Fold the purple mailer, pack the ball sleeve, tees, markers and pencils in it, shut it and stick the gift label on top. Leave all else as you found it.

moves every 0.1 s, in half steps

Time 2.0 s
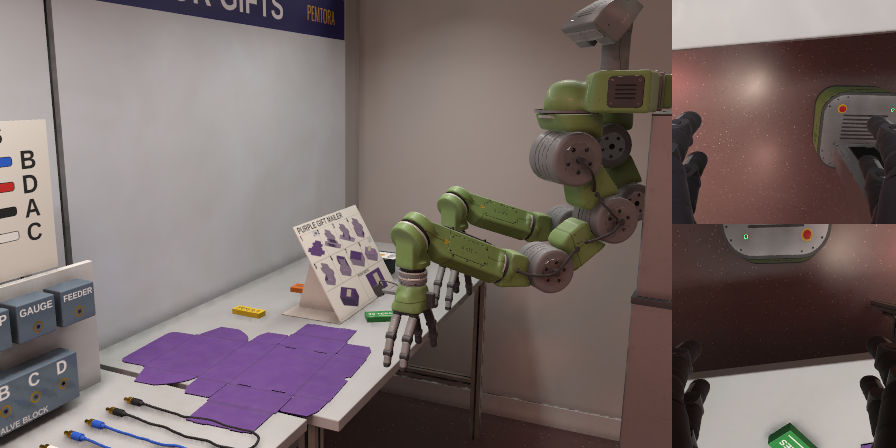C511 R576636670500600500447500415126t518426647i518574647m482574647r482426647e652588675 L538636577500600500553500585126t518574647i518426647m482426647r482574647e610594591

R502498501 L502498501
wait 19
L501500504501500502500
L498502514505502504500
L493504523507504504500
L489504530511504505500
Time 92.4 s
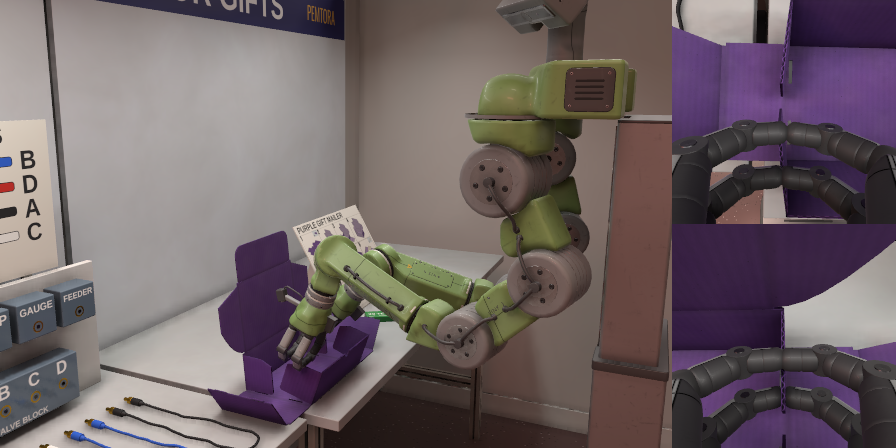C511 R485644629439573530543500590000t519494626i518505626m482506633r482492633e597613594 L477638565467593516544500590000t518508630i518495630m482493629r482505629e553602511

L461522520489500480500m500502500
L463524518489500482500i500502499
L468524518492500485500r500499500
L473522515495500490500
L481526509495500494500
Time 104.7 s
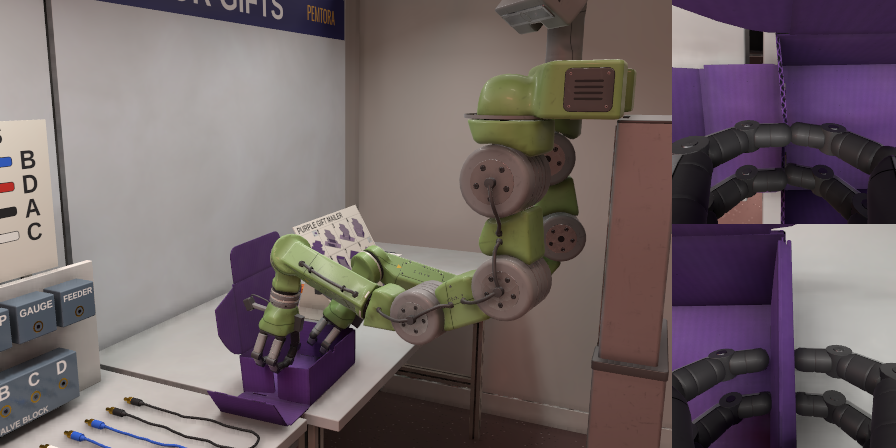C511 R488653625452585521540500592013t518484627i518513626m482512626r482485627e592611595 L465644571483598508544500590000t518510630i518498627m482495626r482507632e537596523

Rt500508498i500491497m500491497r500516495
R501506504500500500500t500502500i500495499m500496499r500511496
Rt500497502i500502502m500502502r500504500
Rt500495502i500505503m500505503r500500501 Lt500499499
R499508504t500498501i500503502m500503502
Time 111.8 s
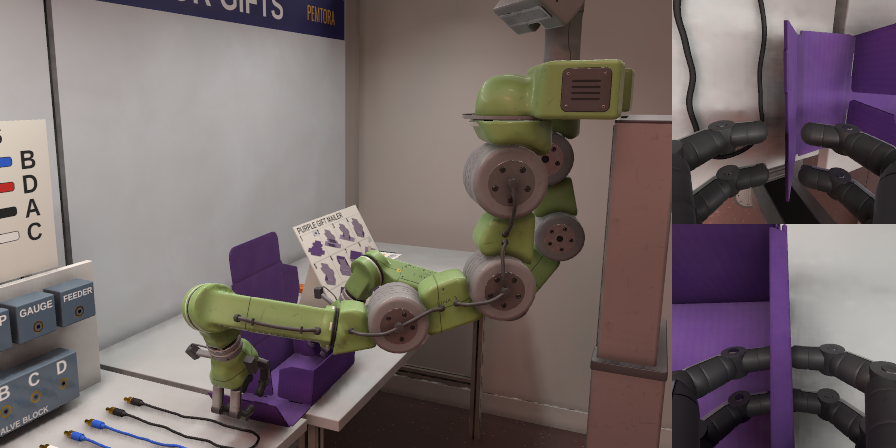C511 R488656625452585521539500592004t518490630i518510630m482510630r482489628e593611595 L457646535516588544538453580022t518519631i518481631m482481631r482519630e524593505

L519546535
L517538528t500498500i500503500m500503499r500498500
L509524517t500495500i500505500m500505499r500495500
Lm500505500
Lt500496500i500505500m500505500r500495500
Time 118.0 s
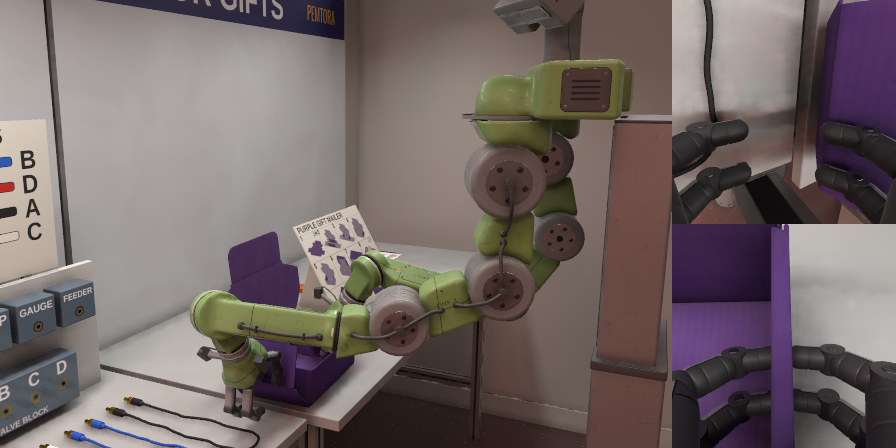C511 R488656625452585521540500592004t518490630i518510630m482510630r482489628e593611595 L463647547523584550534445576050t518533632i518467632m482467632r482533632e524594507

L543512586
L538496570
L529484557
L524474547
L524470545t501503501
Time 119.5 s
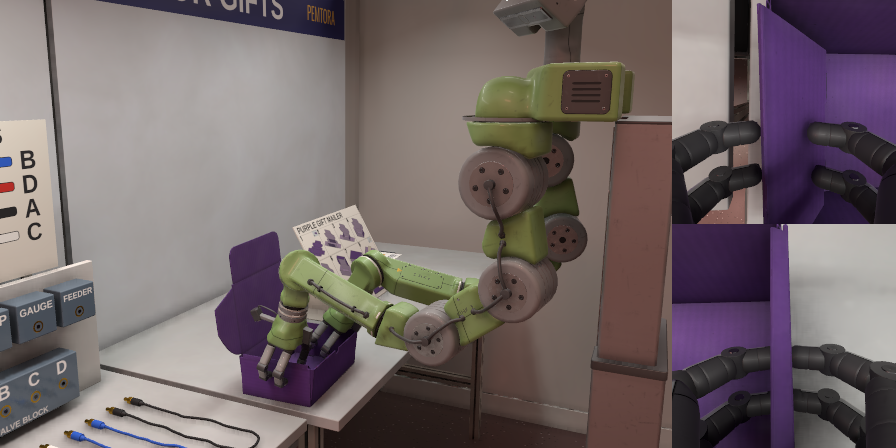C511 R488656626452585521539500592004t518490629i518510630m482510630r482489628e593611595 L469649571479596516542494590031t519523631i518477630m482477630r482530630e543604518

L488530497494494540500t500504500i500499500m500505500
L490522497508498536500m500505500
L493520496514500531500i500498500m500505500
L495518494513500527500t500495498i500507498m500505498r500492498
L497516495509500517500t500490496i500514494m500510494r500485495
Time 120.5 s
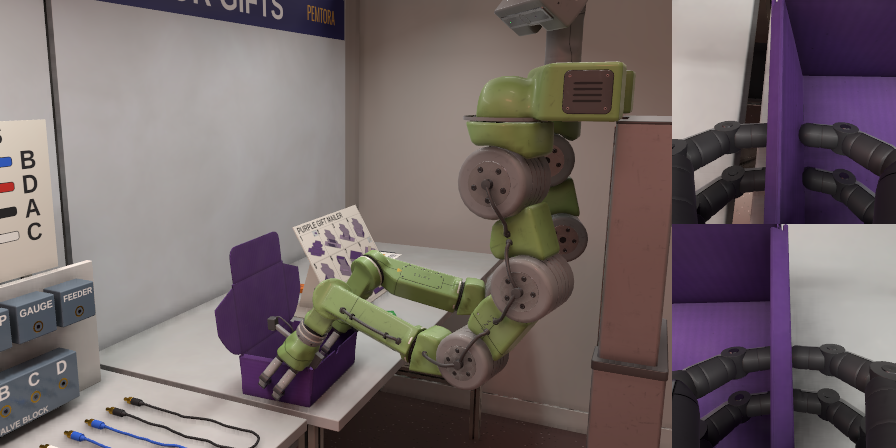C511 R488656626452585521540500592004t518490629i518510630m482510630r482489628e592611595 L465655571451584521540501591016t519517628i518486626m482486627r482522628e556611510

hold
L502516499
L502522499m500510496
L502528499
L502526499m500509496r500491496
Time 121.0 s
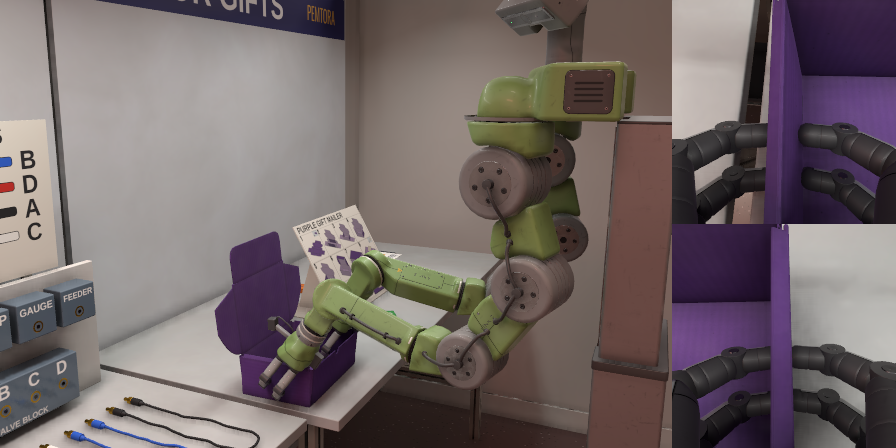C511 R488656626452585521540500592004t518490629i518510630m482510630r482489628e592611595 L465655571451585520540501592014t519516627i518486626m482486627r482520628e555611510

L502522499t500498499i500506498m500509497r500492497
Lt500499499i500505498m500508497r500494497
Li500504499m500507498
Lm500506498r500495498
Lt499500500i500503499r500496498
hold
Lm500505498
L502518499m500506498
L502508499t501499500r500495498
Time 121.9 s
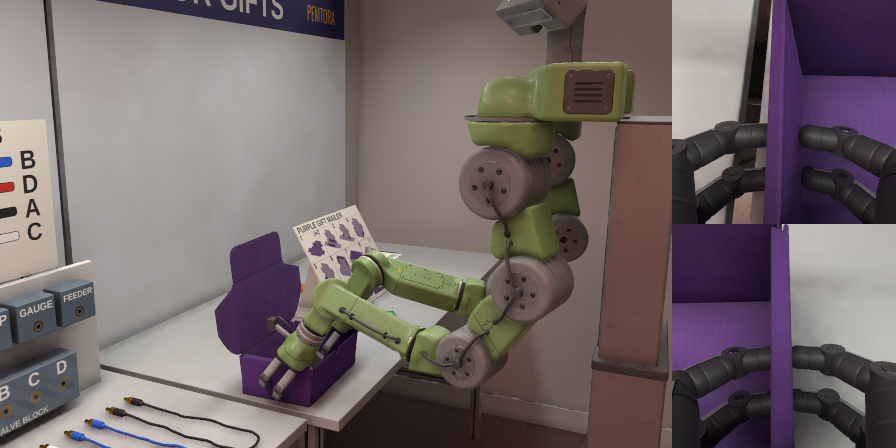C511 R488656626452585521540500592004t518490629i518510630m482510630r482489628e593611595 L465655571451585520540501592015t518517627i518486626m482486627r482520628e555611510

L502496499t501497499i500506498m500509497r500492497
L502494499t501494497i500511495m500514493r500487493
Li500512494m500514492r500486493
Lt500488495i500517492m500520490r500482491
hold
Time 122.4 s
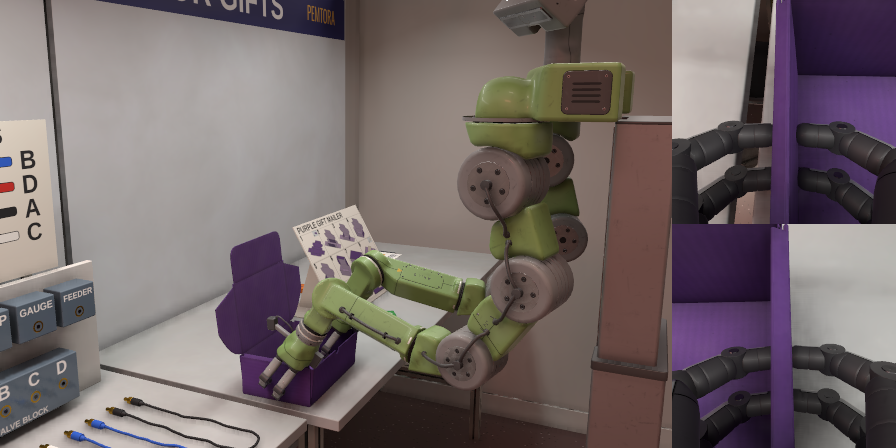C511 R488656626452585521540500592004t518490629i518510630m482510629r482489628e593611595 L465655570451585521540501591010t519514627i518488626m482488627r482516627e556611510

Li500516492r500485493
Lr500489494
Lr500491495
hold
L505500506t499493495
L505508506t499494496i500512493m500515491r500493496
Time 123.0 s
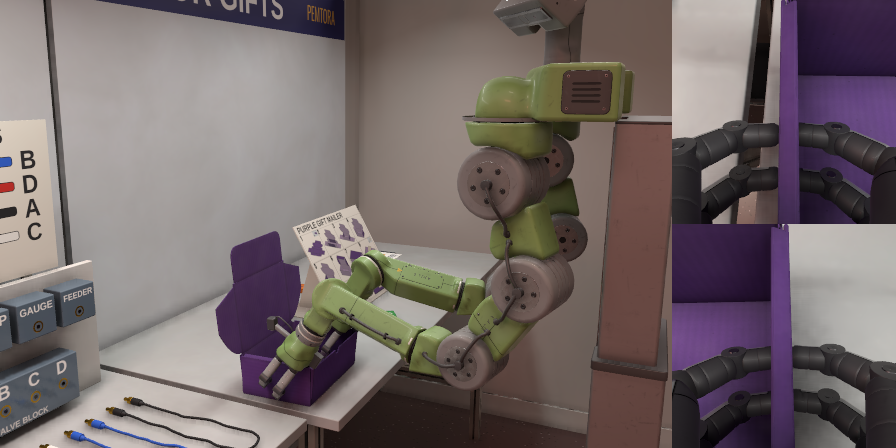C511 R488656626452585521540500592004t518490629i518510630m482510630r482489628e593611595 L465655570451585521541501591005t519511628i518490627m482491627r482512627e556611509

L505516506t500495496i500511494m500514492r500494497
L505522506m500513492
L505528506i500510495m500512494r500495498
L507526506t500496497i500509496m500511495r500493496
L507522506t500497498i500507497m500509496r500495497
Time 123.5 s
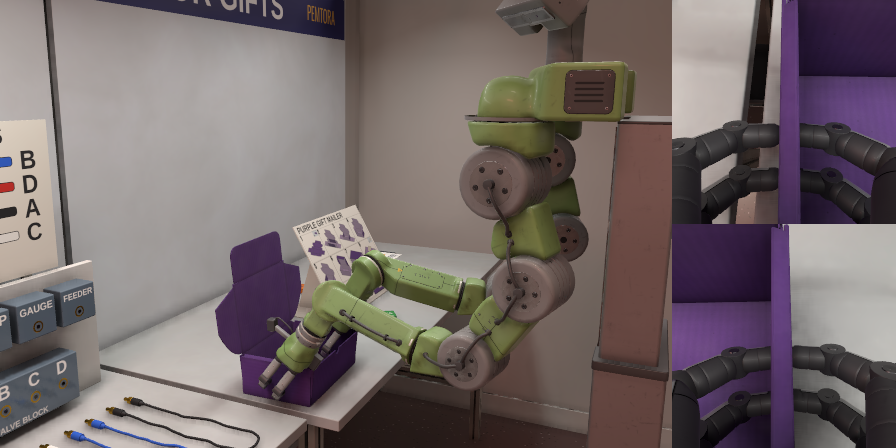C511 R488656626452585521540500592005t518490629i518510630m482510630r482489628e593611596 L465655570451584522541501591005t519512627i518491626m482491627r482512627e556611510

Lt500499499i500503499m500503499r500498499
Lt500501500i500500501m500501500r500501500
L505520504t500502500i500499500m500499500
Lt500503501i500499500m500499500r500503501
hold
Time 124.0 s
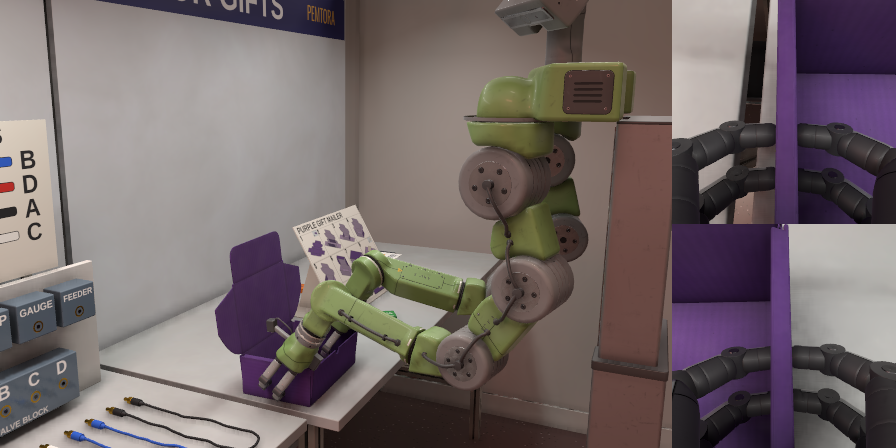C511 R488656626452585521540500592004t518490629i518510630m482510630r482489628e593611595 L465656571452585522542500591009t519513627i518488627m482489627r482514627e555611510

hold
hold
Rt500504498i500491495m500490494r500507496 L503524503
Rt500501499i500497498m500497498r500502498 L503532503
Rt500499500i500501500m500501500r500499500 L504540501
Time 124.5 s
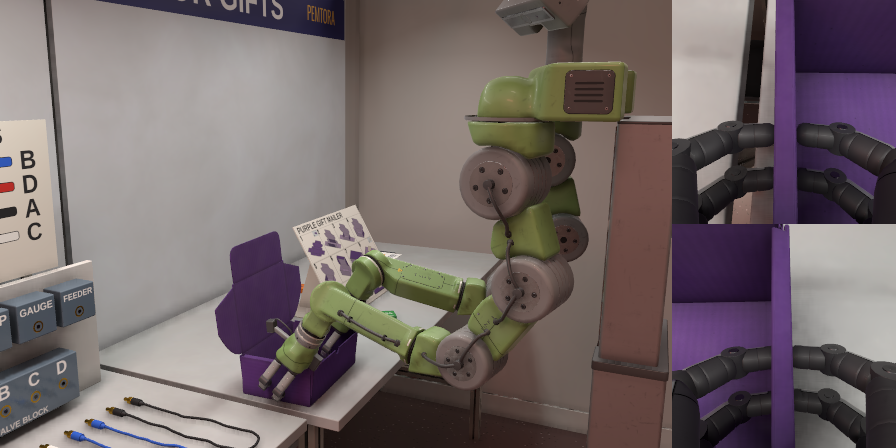C511 R489656626452585521540500592006t518490630i518511630m482511630r482489628e593611595 L466656571453585523542499591011t519515628i518487627m482488627r482515627e555611510

Rt500499500i500501500m500501500 L502544501r500499500
Rt500498500i500501500m500501500r500498500 L502546499m500502499r500498499
Rt500497500i500501499m500501499r500497500 L502542499i500502499
Rt500494500i500505499m500505499r500494500 L502528499r500498500
Rt500493500i500507499m500507499r500491501 L501514498r500498500
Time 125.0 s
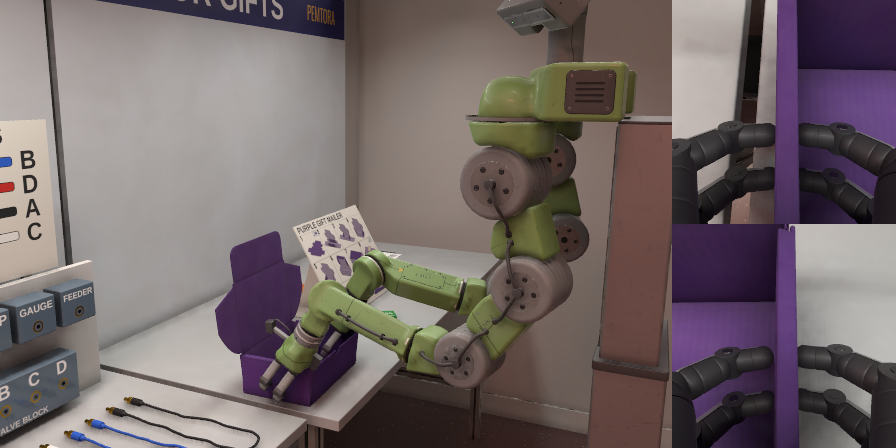C511 R489656626452585520539500592015t518485630i518516630m482516630r482484628e593611595 L466656571455586522542499591011t519515628i518488627m482488627r482514627e554611511

Ri500507500m500507500r500490502 L500512500
Rt500497501i500504501m500504501r500491503 Lm500502499r500497499
Ri500501501m500501501
hold
Ri500499500r500502500 Lm500502499
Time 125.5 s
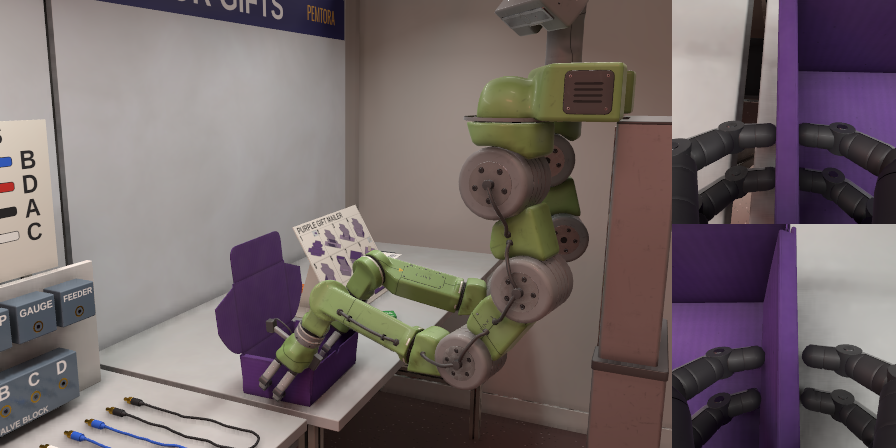C511 R488655626451585520539501592025t518480631i518521631m482521630r482474631e593611595 L466656571454586522542499591011t519515628i518488627m482488627r482514627e555611510

Rr500504499 Lm500503499
R502504501i500496500m500496500r500505499 Li500502499r500496498
R505496497502504501500i500495500m500495500r500501499
R507492498t500499500i500495500m500495500 L502514499
R505494497i500495500m500495500
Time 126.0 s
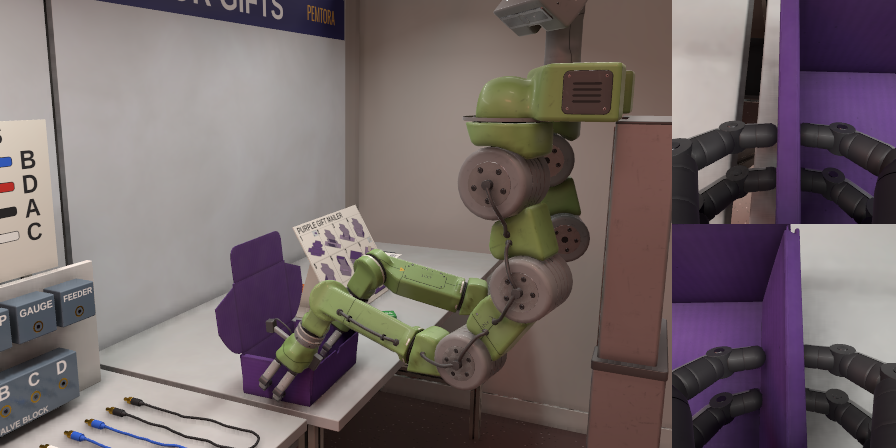C511 R489654625452585521540500592021t518480631i518517631m482516631r482475631e594611595 L466656571454586522542499591010t519515628i518489626m482489627r482514627e555611510

Ri500499500m500499500
R502498501t500505498i500493496m500493496r500509497
Rt500511495i500485491m500485491r500518492 Lm500502498r500495497
Rt500515491i500478485m500479485r500524487
Rt500510494i500481488m500481488r500518490
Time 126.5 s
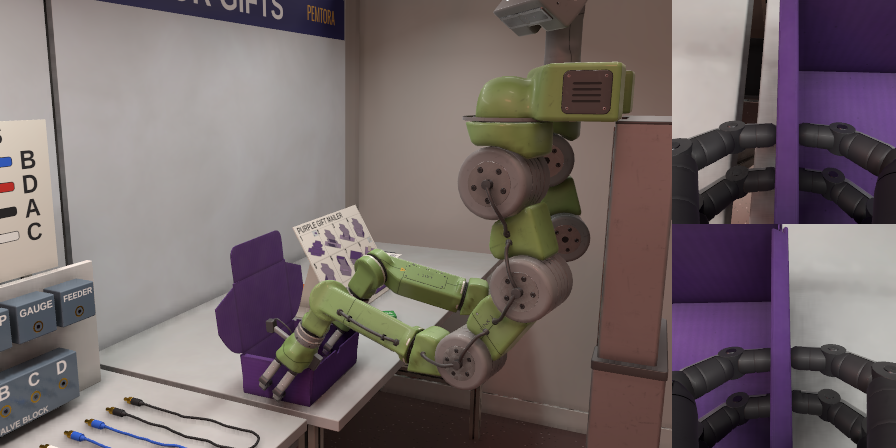C511 R490655626452585522541500591005t518489626i518510628m482510628r482489625e594611595 L466656571454586523542499591010t519515628i518489626m482489627r482514627e555611510

Rt500508497i500481489m500481489r500511496 Lr500494497
hold
R500496494500500500500i500481488m500481488 Li500501499
Ri500481486m500481486
Rt500508495r500512494
R498498493
Lr500494497
hold
R500500494
R502508494 Lr500494496
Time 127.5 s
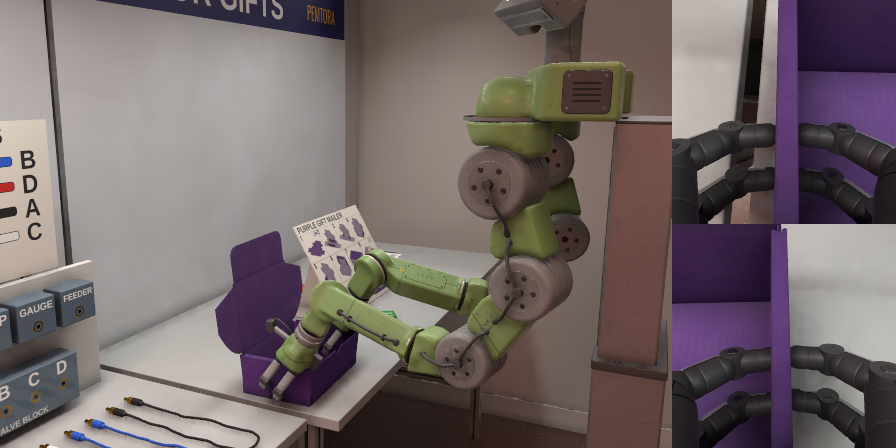C511 R490655626452585522541500591004t518489628i518510630m482510630r482489627e594611595 L466656571454586523542499591011t519515628i518488626m482488627r482513627e555611510

R502516494
R502526494
R502530494
R502528494i500482487m500482488r500513493
R502524494t500505497i500488493m500488493r500508496 Lr500493496
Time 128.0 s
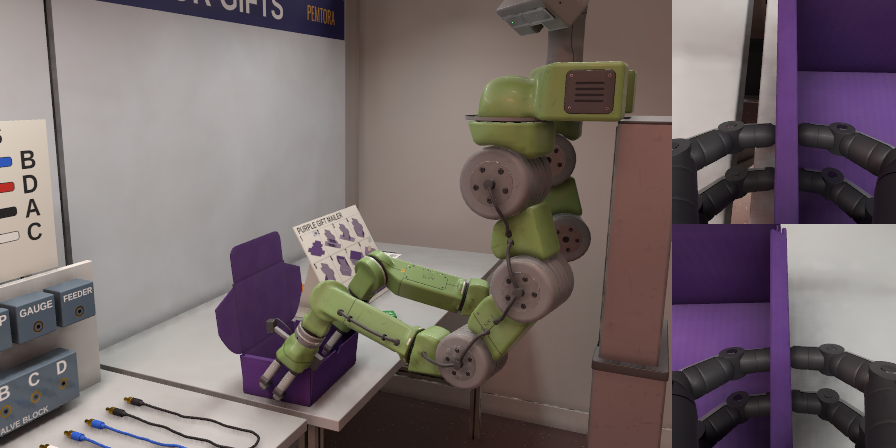C511 R489655626451584522541500591005t518489627i518510629m482510629r482488626e594611595 L466656571453586523542499591011t519515628i518488626m482488627r482513627e555611510

Rt500501499i500497499m500497499r500502499 Lm500503499
Rt500499500i500501500m500500501r500499500
Rt500498500i500501500m500501500
Rt500497501i500502500m500502500r500497501 Li500502499m500504498
Rt500497501i500502500m500502500r500497501
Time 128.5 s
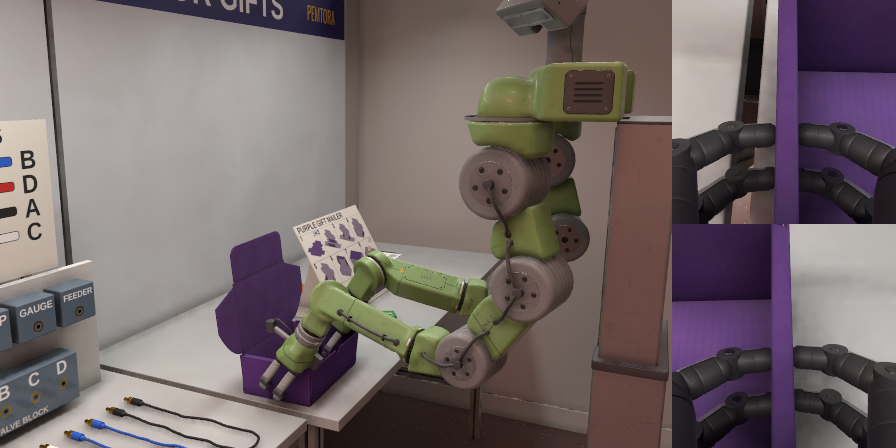C511 R489656626452585521540500591009t518487627i518512630m482512629r482487626e594611595 L466656571454586523542499591011t519515628i518488626m482488627r482513627e555611510

hold
Rt500499500r500499500 Lr500493496
Rr500502500 Lr500493495
Rm500500499
Li500503500
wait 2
R502524499 Li500502499r500492495
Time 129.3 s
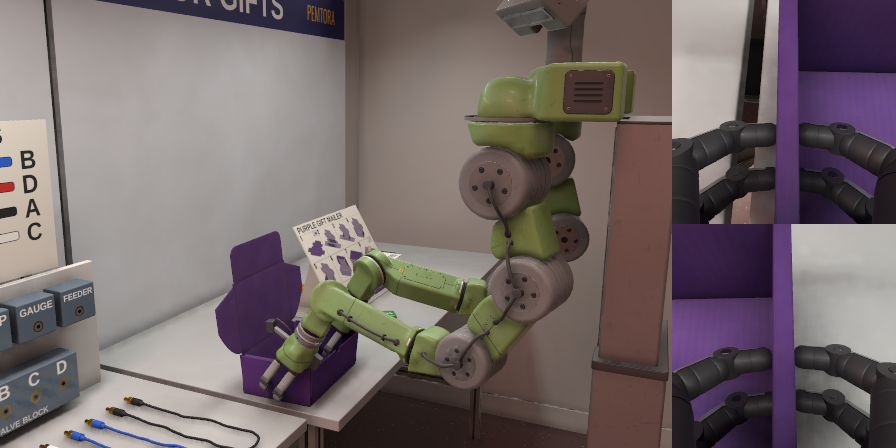C511 R489656625453586520540501592012t518485628i518514630m482514629r482488627e593611595 L466656571453586522542499591010t519515628i518489627m482489627r482513627e555611510

R502530499
R502538499
R502544499 Li500502498
R502544499 Lm500504497r500492494
R502542501
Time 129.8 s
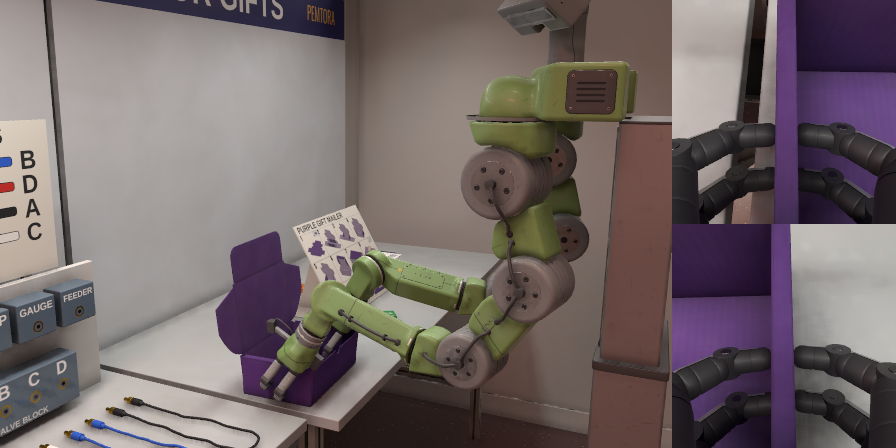C511 R489656625453586519540501592012t518485628i518514630m482514629r482488627e592611596 L466656571453586522542499591011t519515628i518488627m482489627r482513627e555611510

R502528501m500500501
R502516501m500499501
R502514501
R502514501
hold
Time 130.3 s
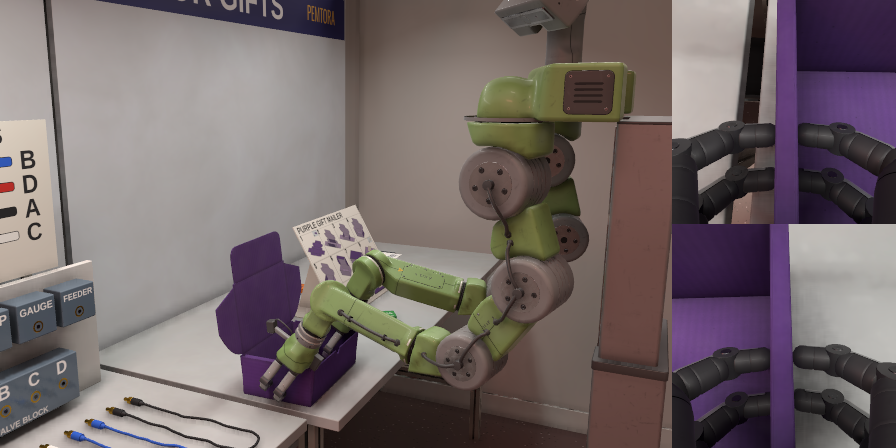C511 R490656625453586520540501592012t518485628i518514630m482513630r482488627e593611595 L466656571454586522542499591011t519515628i518488626m482488627r482513627e555611510

Rm500500499
Rt500499500i500501500m500502499r500499500 L499512504t500502500i500500499m500502498r500494495
R501510498t500495501i500507500m500507500r500493502 L498510508t500505501i500495501m500496500r500498497
R501504498t500495502i500507501m500507501r500492503 L497506510t500505502i500493502m500494501r500500499
Rt500495502 L498506508t500504502i500492503m500492502r500502501
R502504501m500503501 Li500494503m500494503r500504503
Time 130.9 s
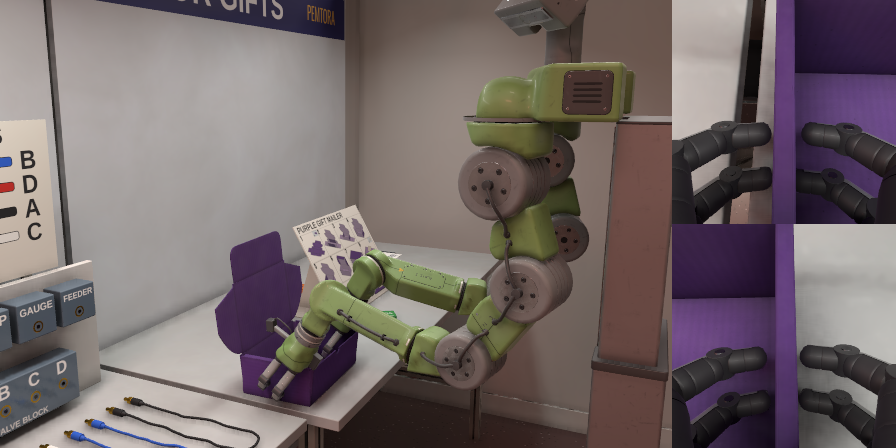C511 R489656625453586520540501592023t518480629i518520630m482519630r482481629e594611595 L465656572453585523542499591022t519520630i518482628m482483627r482513626e555611510

Rt500499501 Li500497502m500496503r500505503
Rr500499501 Lr500506503
Lr500505503
hold
Rt500503500i500497500m500498500
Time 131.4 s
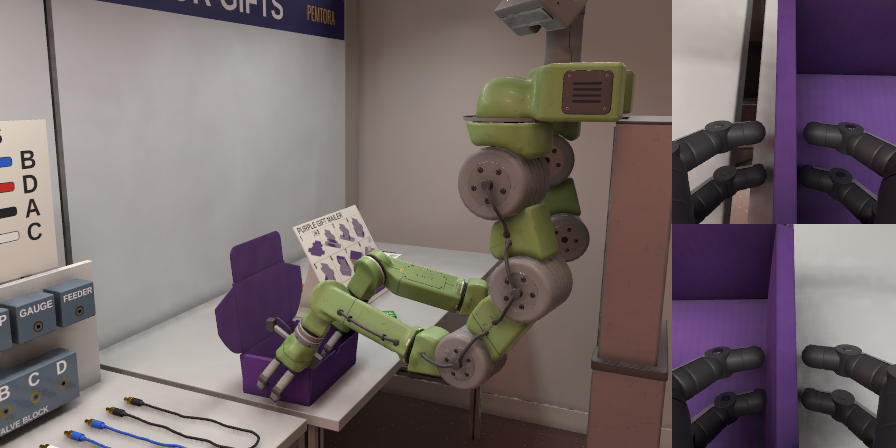C511 R489655626452585521540500592025t519479630i518520630m482521630r482479631e594611595 L465656572453585523542499591026t519521630i518479630m482479630r482520630e555611510

R502510499t500505500i500495500m500495500
R502512499
Rt500503500i500495500m500495500
Rt500498500i500495500m500495500
Ri500495500m500495500
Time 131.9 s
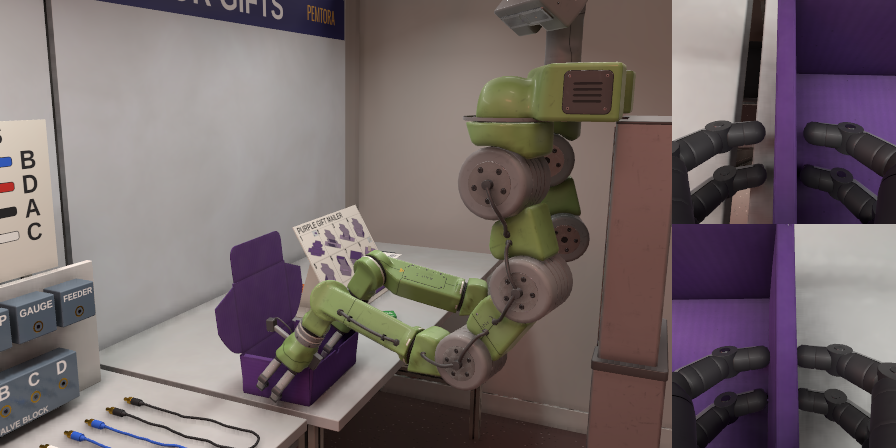C511 R489656626452585521540500592015t519483630i518514631m482515630r482479631e594611595 L465656572453585523542499591026t519521630i518479630m482479630r482521631e555611510

R502512499i500499500m500495500
R502522499506504500500t500501500i500498499m500498499r500503499
R502534499509504498500t500504498i500495497m500496497r500506497
R502546499507504498500t500507497i500491495m500493495r500510496
R503556497506506500500m500493496 L501508504
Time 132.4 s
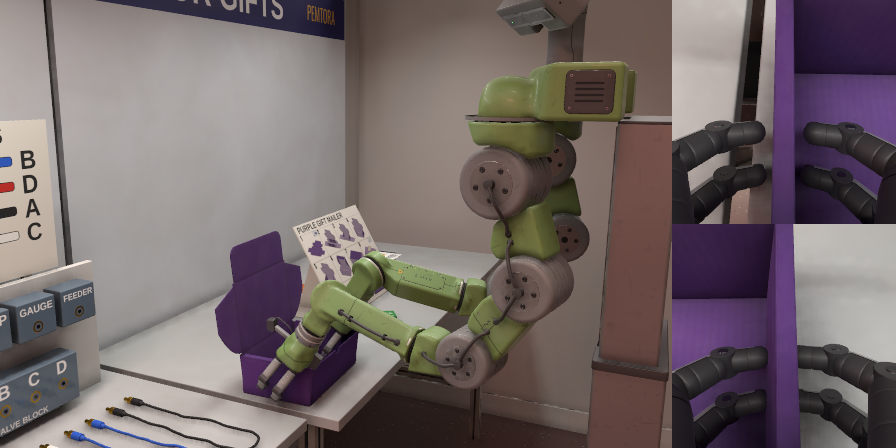C511 R489656626453585523541498591013t519483630i518512630m482512629r482480630e593611595 L466655572452585523542499591026t519521630i518479630m482479630r482521631e555611510

R502558499
R504554499t500504498i500494497m500495497r500507497
R504530499503504503500t500501499i500498499m500498499r500502499
R504508499501500504500t500499500i500501500m500501500r500499500
R504502499502500507500t500498500i500501500m500501500r500498500
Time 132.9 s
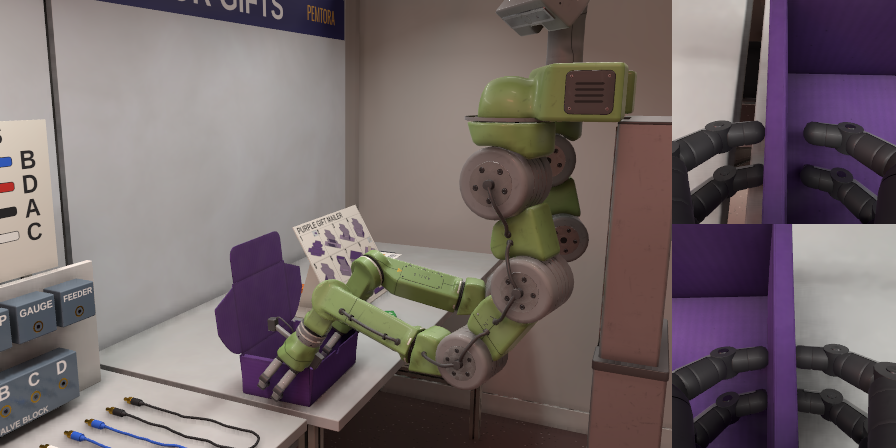C511 R489656625454586520540500592014t519483630i518513630m482513630r482480630e593611595 L466656572452585522542500591026t519521630i518479630m482479630r482521631e555611510

R502502499t500497500i500502500m500502500r500497500
Rt500497500i500502500m500502500r500497500
Rt500497500i500502500m500502500r500497500
Rt500499500m500502499
hold
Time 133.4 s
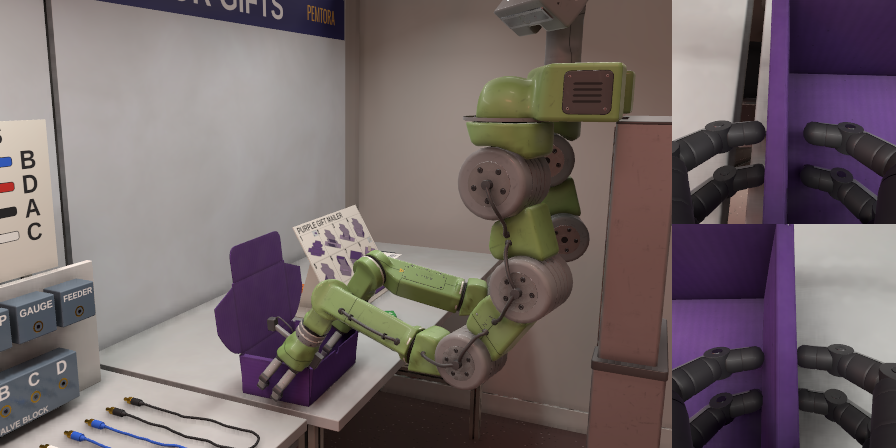C511 R489656625452585521540500591021t519479630i518516630m482516630r482475630e594611595 L466655572452585522541500591026t519521630i518479630m482479630r482521631e555611510

hold
hold
R504498501506504500500t500502501i500503500m500503501r500506500 Lt500495500i500504500m500504500r500495500
R504490501509506497500r500507500 L499508498t500494500m500505500
R502490501509506498500m500502502r500508500 Li500504500r500495499
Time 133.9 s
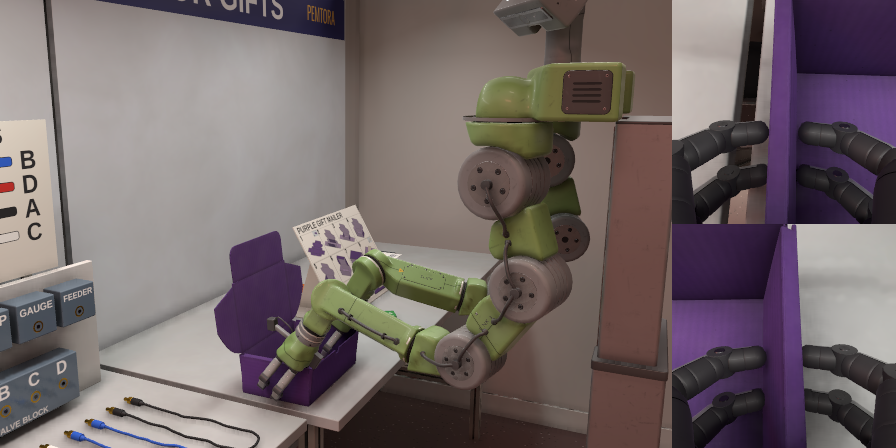C511 R490654626454585525543496590022t519481631i518518630m482519630r482479631e594611595 L465655572452585522541500591018t519516630i518482630m482483630r482517631e555611510

Rm500501501r500507499 Li500504500m500505500r500495499
R503498505 Lt500498500i500504500m500505500r500500499
R505498510r500504499 Li500504500m500505500r500501500
R506500514 Lt500497500i500504500m500499500
R507500512 Lt500502500i500502500
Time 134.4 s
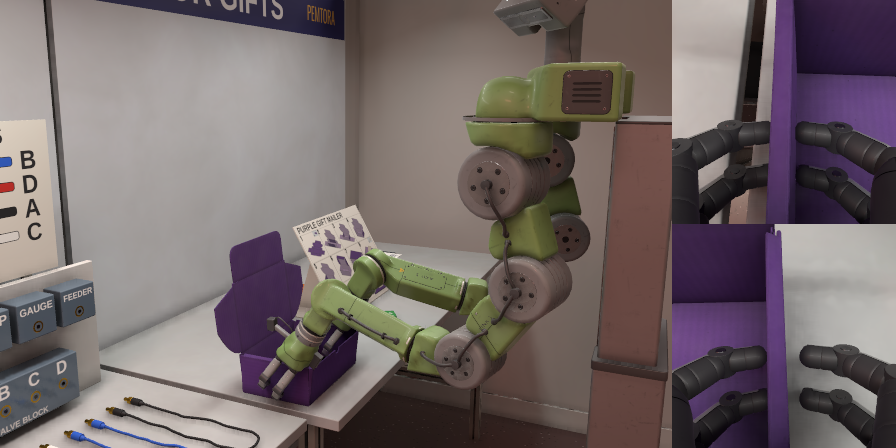C511 R490654627454585527544495590022t519481631i518519630m482519631r482482631e594611595 L465655572452585522541500591012t519514630i518486630m482486631r482517631e555611510

R504500507r500502499 Lt500497498i500506497m500508496r500492497
Rr500502499 Lt500492495i500513492m500516491r500485492
Rr500502499 Lt500487492i500518488m500521487r500480488
Lt500490494m500518489r500486491
R502500501r500501499 Li500514490r500488493
R502508501
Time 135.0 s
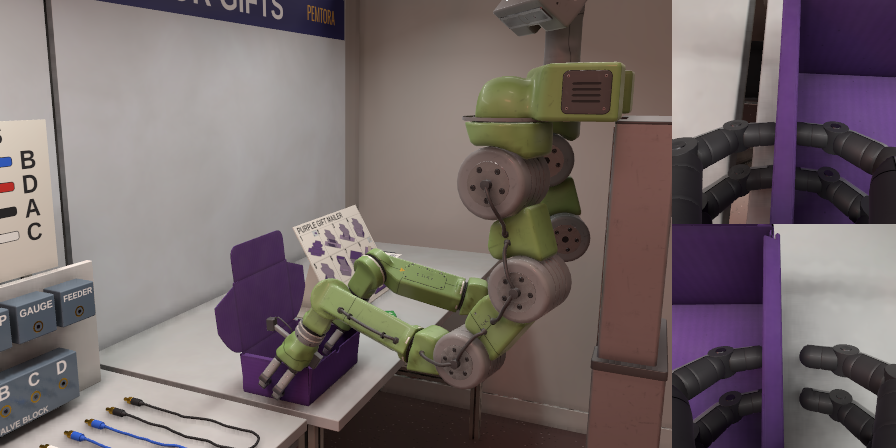C511 R491654628454585527543495590022t519481631i518519630m482519631r482482631e594611595 L465656572452585521541501591005t519511629i518490629m482490629r482511628e555611511

R503516503r500501499
R503522503
R504528501r500501500
R504538501r500501500
R504546501
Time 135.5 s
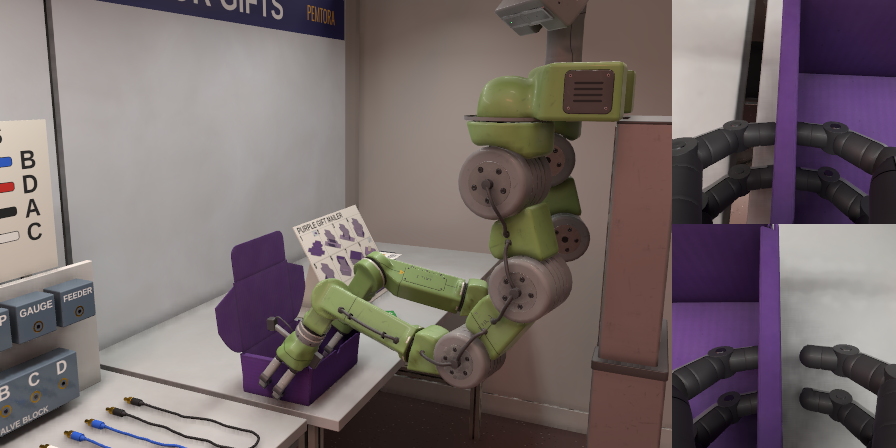C511 R491656629454585526543496590022t519481631i518519630m482519631r482481630e594611595 L465656572452585521541501591005t519511629i518490629m482490629r482511628e555611511

R504548501r500500501
hold
hold
hold
R500526500
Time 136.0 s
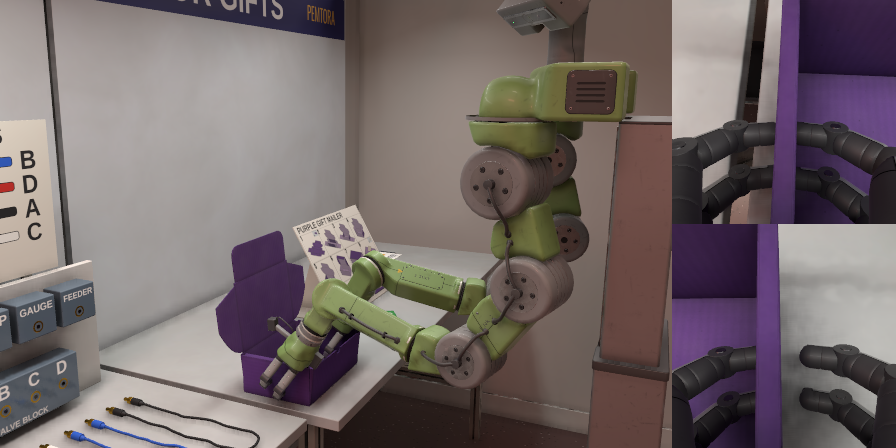C511 R491657628456586524543497590022t519481631i518519630m482519631r482481631e592611596 L466656572451585520541501591005t519511629i518490629m482490629r482511628e555611511

R497508495507500506500t500498500i500502500m500502500r500499500
R493502488502498509500r500498500
R491500483499496510500
R494500484500498508500 Li500515490m500517488r500488494
hold
